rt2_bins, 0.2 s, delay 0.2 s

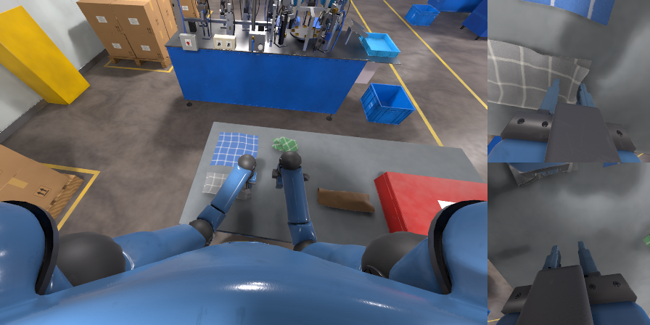R 437 -172 892, 8 -1 -100, 99 -13 8, 36. L 454 -12 819, 0 1 -100, -14 -99 -1, 36. Base. Head 0 58. Camera 99 0 1616, 53 0 -85, 0 -100 0

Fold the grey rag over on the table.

0 128 128 128 128 128 128 157 128 128 126 128 128 128 157 128 128 128 128 128
